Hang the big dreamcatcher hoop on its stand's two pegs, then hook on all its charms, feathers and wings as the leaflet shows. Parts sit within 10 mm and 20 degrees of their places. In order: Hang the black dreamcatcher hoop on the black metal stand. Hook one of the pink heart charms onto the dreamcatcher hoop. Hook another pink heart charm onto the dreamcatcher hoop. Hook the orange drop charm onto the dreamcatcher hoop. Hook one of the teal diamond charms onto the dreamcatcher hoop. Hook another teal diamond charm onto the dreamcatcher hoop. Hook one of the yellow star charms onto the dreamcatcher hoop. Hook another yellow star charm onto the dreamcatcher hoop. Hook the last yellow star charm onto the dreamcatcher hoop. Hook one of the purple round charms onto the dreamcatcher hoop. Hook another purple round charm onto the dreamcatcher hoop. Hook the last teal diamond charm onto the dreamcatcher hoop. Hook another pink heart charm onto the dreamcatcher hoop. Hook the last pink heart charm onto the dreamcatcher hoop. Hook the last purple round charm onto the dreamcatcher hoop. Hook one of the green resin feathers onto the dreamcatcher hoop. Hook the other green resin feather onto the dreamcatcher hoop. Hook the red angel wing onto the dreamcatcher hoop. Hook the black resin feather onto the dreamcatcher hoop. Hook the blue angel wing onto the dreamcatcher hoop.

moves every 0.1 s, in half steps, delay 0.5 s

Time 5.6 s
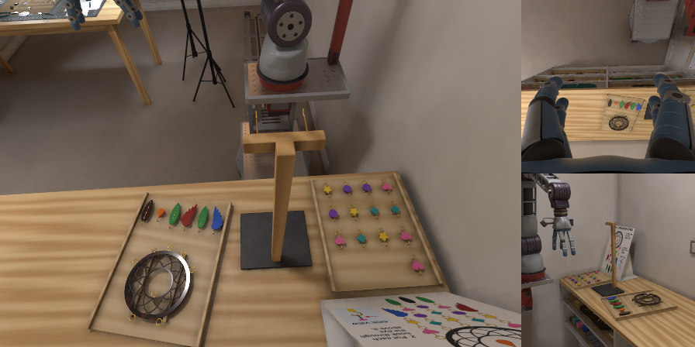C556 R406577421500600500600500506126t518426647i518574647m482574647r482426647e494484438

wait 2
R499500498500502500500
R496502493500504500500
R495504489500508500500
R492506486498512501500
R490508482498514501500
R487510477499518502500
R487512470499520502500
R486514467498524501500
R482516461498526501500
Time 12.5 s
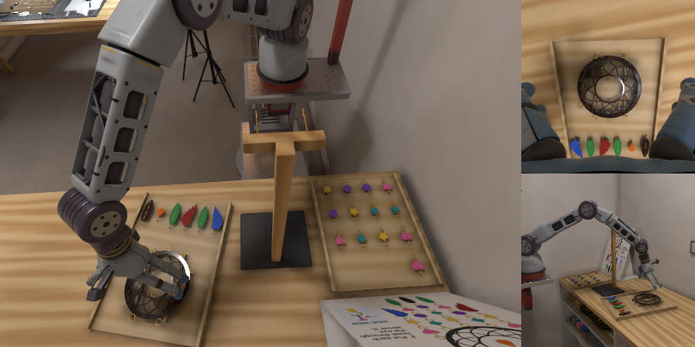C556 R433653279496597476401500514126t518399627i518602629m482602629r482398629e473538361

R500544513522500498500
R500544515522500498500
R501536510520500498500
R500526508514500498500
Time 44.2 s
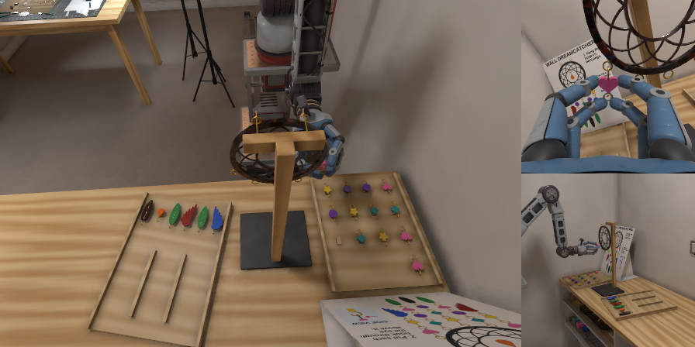C556 R535607325506500400407537495024t519481646i518521646m482509643r482491643e528514404

Rt500503499i500496499m500503501
R499498498
R499498496t500505499i500492498m500498500r500502500
R500498492t500506498i500491497m500496498r500504499
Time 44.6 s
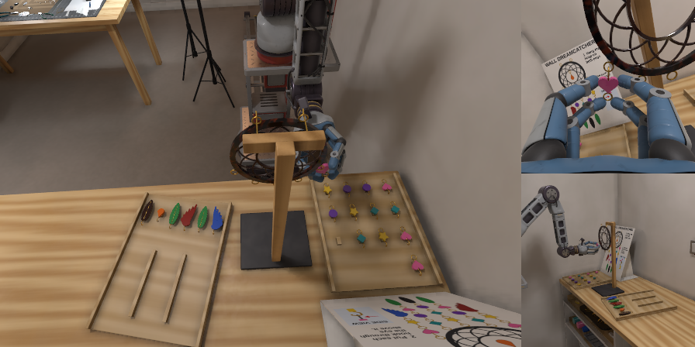C556 R535608324506500400407537495024t519480647i518521646m482513644r482488644e528515404

R500500492i500490497
R500500492t500505499i500492498m500499500r500501500
R500500494t500504499i500494499m500502501r500498501
R501502496t500503499i500495499
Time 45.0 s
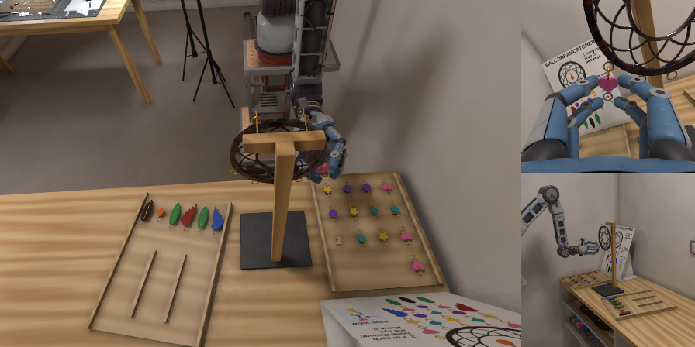C556 R535607324506500400407537494025t519480647i518521647m482516646r482485645e528514404

R501504498i500496499m500503501r500497501
R501506498t500502499m500503501r500497501
R500506500i500497499m500503501
R501506502r500498500
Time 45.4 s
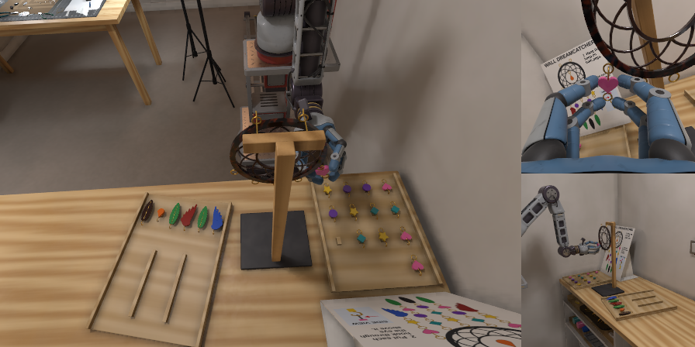C556 R535607322506500400407537495024t519480647i518521647m482513644r482488645e528515404

Rt500504499i500495498m500500499r500500499
Rt500505499i500493498m500497499r500503499
Rt500506498i500491497m500495498r500505498
Rt500508497i500489496m500493498r500507498
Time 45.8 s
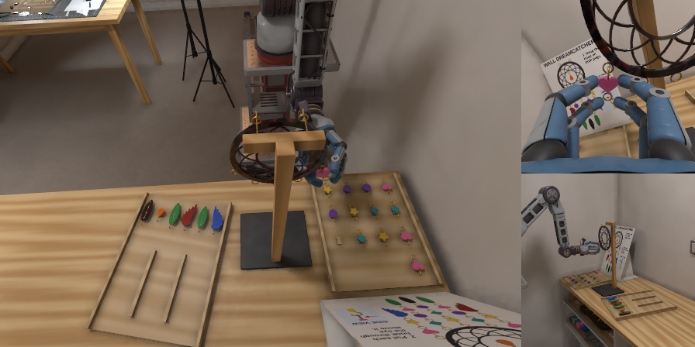C556 R535608322506500400407537495025t519479647i518521647m482516646r482485646e528516403

R498502499500500506500t500507498i500490497m500496499r500504499
R493504498499500517500t500506498i500491497m500499500r500501500
R493504498497500520500t500503499i500496499r500499500
R496502499t500500499i500500501m500502500
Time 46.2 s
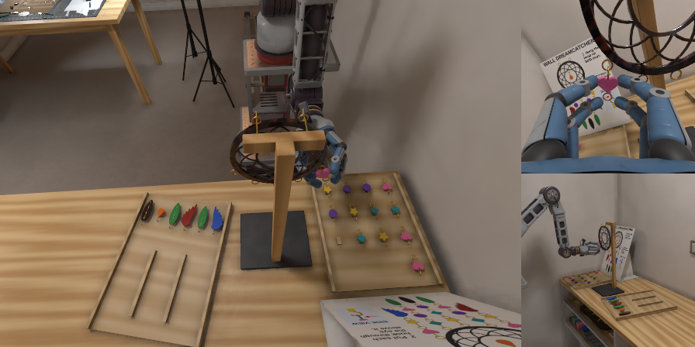C556 R535609322506500400407537495025t519480647i518521647m482516645r482485645e529516403

Rt500499500i500501500m500502500r500499500
Rm500502500r500498500
Rt500499500i500501499m500502500
Rt500499500m500502500r500497500
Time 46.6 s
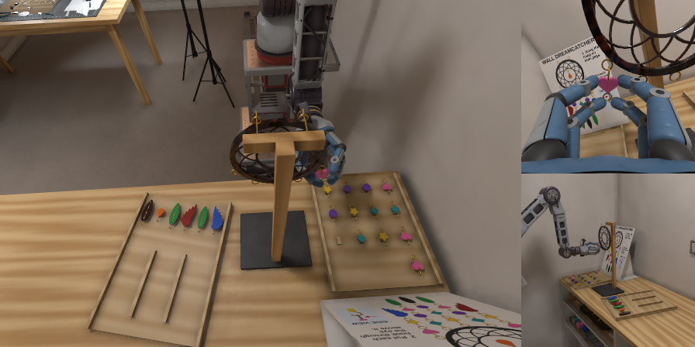C556 R534609322506500400405530494024t519480646i518521646m482512644r482489644e528517402

Rt500495500i500505500m500506501r500494501
Rm500508501r500491501
Rt500497500i500503500m500509502r500491502
Ri500500501r500493502
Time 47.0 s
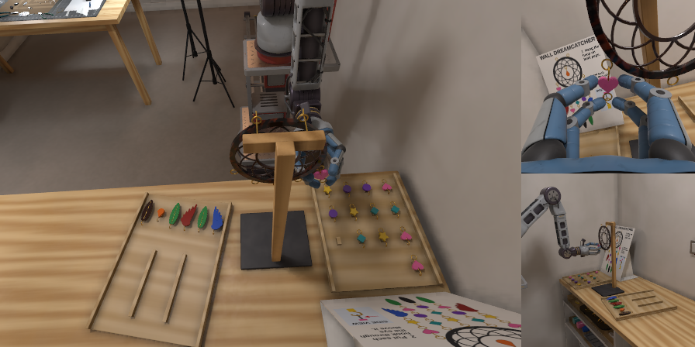C556 R534609321506500400404528494027t519479647i518522647m482514644r482488644e528517402

Ri500499500m500504501
Rm500502501r500497501
hold
Rr500499500
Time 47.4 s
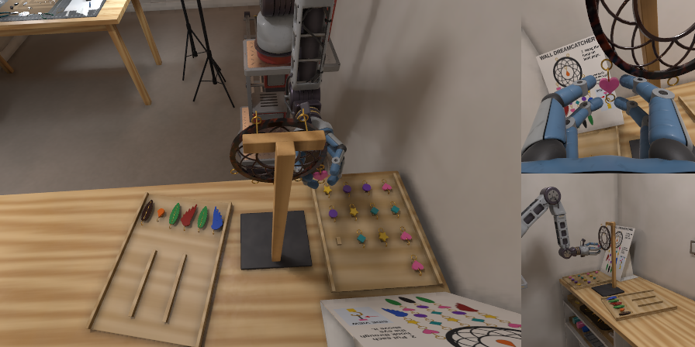C556 R534609321506500400404528494036t519474647i518526646m482520645r482481645e528517402

hold
hold
R499500502
R500500506
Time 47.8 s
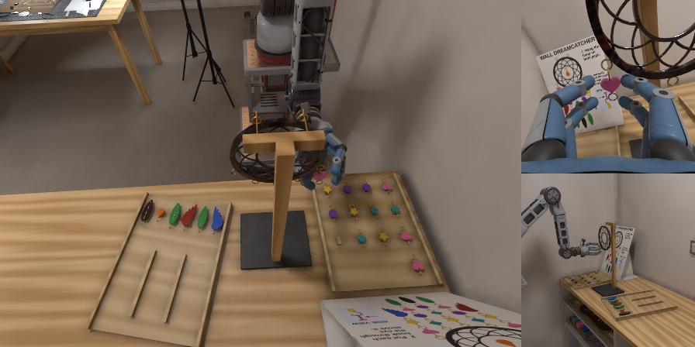C556 R534609321506500400404528494035t519474647i518525647m482525646r482475647e528517402

R500500513
R501500516
R497502520
R499504523
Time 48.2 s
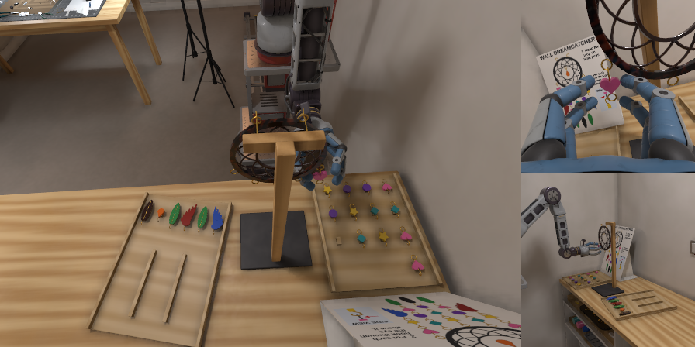C556 R534609322506500400404528494035t519474647i518525647m482525647r482475647e528517402

R498506528
R500506527
R497506524
R499502517
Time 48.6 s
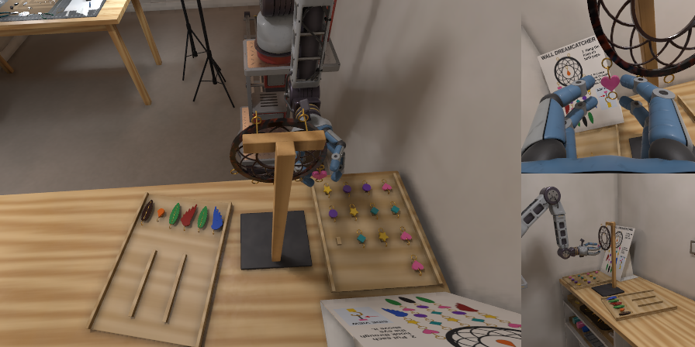C556 R534609325506500400404528494035t519474647i518525647m482525647r482475647e528516402

R498502509
R501500502
hold
hold
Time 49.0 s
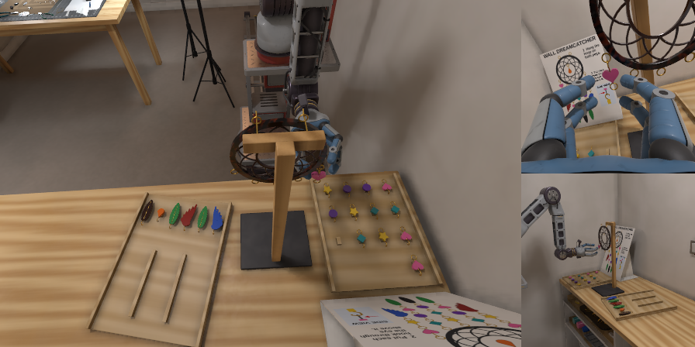C556 R533611330506500400404528494035t519474647i518525647m482525647r482475647e528517402

R499504498
R501516496e502514491
R500532494e503530480
R500548494e504544472
R500552500e505552467
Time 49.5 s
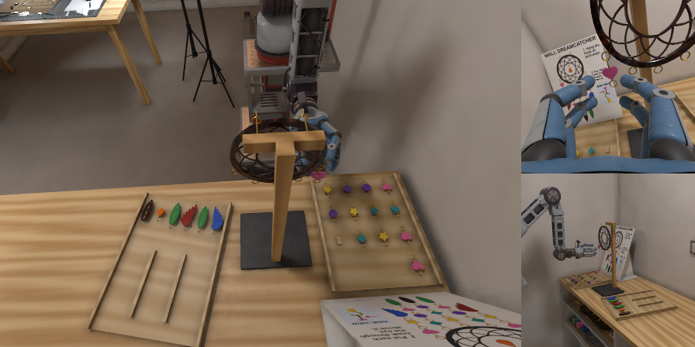C556 R533611331506500400404528494035t519474647i518525647m482525647r482475647e528517402

R502562499e507560460
R500558500e506556465
R501548502e505548474
R499544504e504544478
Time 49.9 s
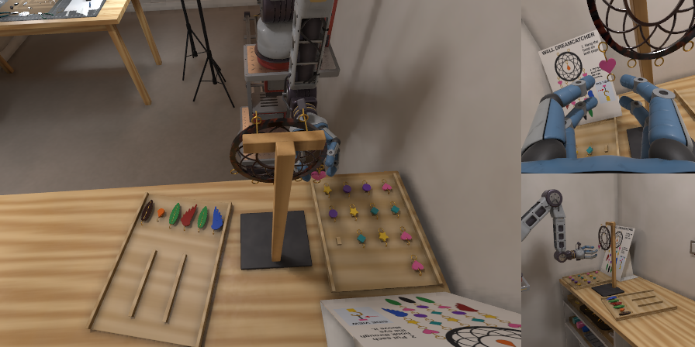C556 R533617330506500400404528494035t519474647i518525647m482525647r482475647e529523398

R501544504e504544480
R499536504e502536487
R499522504e503522495
hold
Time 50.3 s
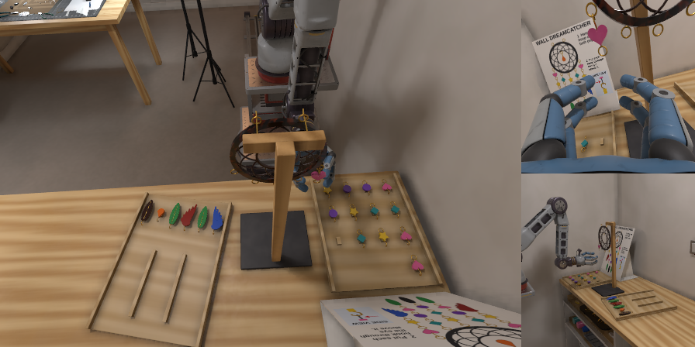C556 R533628330506500400404528494035t519474647i518525647m482525647r482475647e530534391

hold
hold
hold
hold
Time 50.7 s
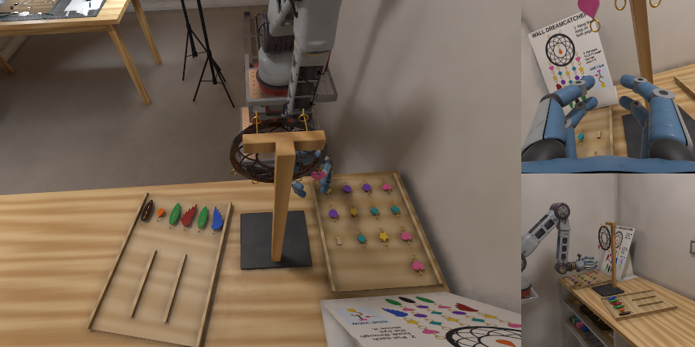C556 R533636331506500400404528494035t519474647i518525647m482525647r482475647e530541388

R512500498503498503500
R526500496507494508500
R544500495512490513500
R556504492517486516500
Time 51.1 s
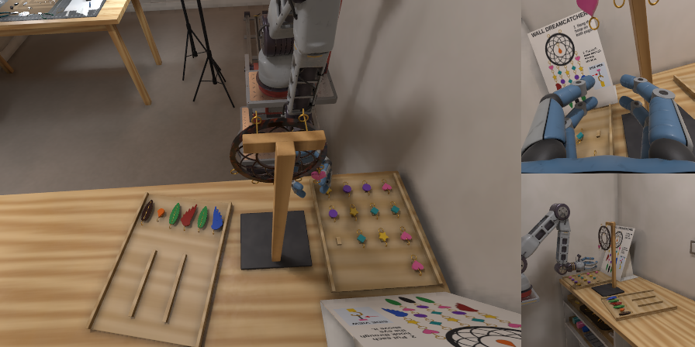C556 R533636331506500400404528494035t519474647i518525647m482525647r482475647e530542389

R567508493520482519500
R569514492522480518500
R571518493524480518500
R571522492524480518500
R569526494524480518500
